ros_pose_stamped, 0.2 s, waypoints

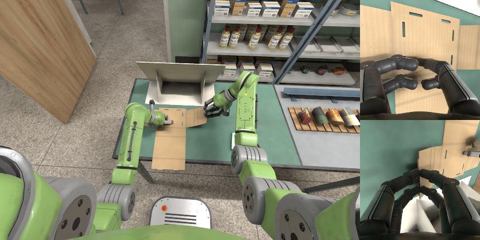R 568 -107 926, -2 50 -87, -4 87 50, 0, tips 19 -6 147, 18 6 147, -18 6 147, -18 -5 147. L 528 115 876, 39 -35 -85, 1 -93 38, 0, tips 1 0 146, 18 -11 108, -18 -11 108, -18 11 108. Base. Head 4 58. Camera 99 4 1594, 53 4 -85, 7 -100 0
right_pose: {position: {x: 0.5680, y: -0.1073, z: 0.9259}, orientation: {x: 0.020, y: -0.966, z: -0.258, w: 0.005}}
right_gripper: {position: 0.0000}
right_thumb: {thumb_x: 0.0187, thumb_y: -0.0055, thumb_z: 0.1466}
right_index: {index_x: 0.0184, index_y: 0.0061, index_z: 0.1466}
right_middle: {middle_x: -0.0184, middle_y: 0.0060, middle_z: 0.1468}
right_ring: {ring_x: -0.0184, ring_y: -0.0054, ring_z: 0.1472}
left_pose: {position: {x: 0.5278, y: 0.1147, z: 0.8760}, orientation: {x: 0.962, y: 0.043, z: 0.194, w: 0.188}}
left_gripper: {position: 0.0000}
left_thumb: {thumb_x: 0.0006, thumb_y: -0.0003, thumb_z: 0.1464}
left_index: {index_x: 0.0184, index_y: -0.0107, index_z: 0.1079}
left_middle: {middle_x: -0.0184, middle_y: -0.0112, middle_z: 0.1084}
left_ring: {ring_x: -0.0184, ring_y: 0.0112, ring_z: 0.1083}
base: {forward: 0.0000, left: 0.0000, turn_left: 0.000}
head: {pan: 0.071, tilt: 1.014}

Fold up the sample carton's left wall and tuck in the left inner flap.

right_pose: {position: {x: 0.5688, y: -0.1038, z: 0.9291}, orientation: {x: 0.020, y: -0.967, z: -0.254, w: 0.006}}
right_thumb: {thumb_x: 0.0187, thumb_y: 0.0004, thumb_z: 0.1439}
right_index: {index_x: 0.0184, index_y: -0.0029, index_z: 0.1426}
right_middle: {middle_x: -0.0184, middle_y: -0.0036, middle_z: 0.1424}
right_ring: {ring_x: -0.0184, ring_y: 0.0054, ring_z: 0.1425}
left_pose: {position: {x: 0.5262, y: 0.1149, z: 0.8658}, orientation: {x: 0.963, y: 0.044, z: 0.189, w: 0.186}}
left_thumb: {thumb_x: 0.0012, thumb_y: -0.0001, thumb_z: 0.1473}
left_index: {index_x: 0.0184, index_y: -0.0108, index_z: 0.1078}
left_middle: {middle_x: -0.0184, middle_y: -0.0114, middle_z: 0.1082}
left_ring: {ring_x: -0.0184, ring_y: 0.0114, ring_z: 0.1082}
base: {forward: 0.0001, left: -0.0001, turn_left: 0.000}
